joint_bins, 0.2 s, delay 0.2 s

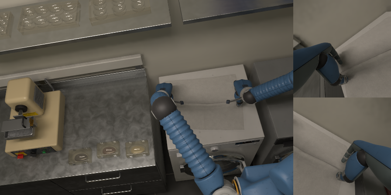R joints 116 -5 36 96 69 45 -59, 706 27 37, 0 0 -100, 99 -13 0, 33, tips 26 34 198, 27 116 200, 11 70 120, -18 64 107. L joints 124 25 -3 92 -65 7 35, 759 471 40, -1 0 -100, -100 10 1, 40, tips 27 -29 198, 27 -120 199, 11 -70 119, -18 -65 106. Torso joints 321. Camera -227 442 1847, 50 8 -86, -9 -99 -14

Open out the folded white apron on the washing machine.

127 127 128 127 127 128 129 54 128 128 128 128 128 128 128 128 128 128 128 128 125 128 128 126 130 129 127 67 128 128 128 128 128 128 128 128 128 128 128 128 128
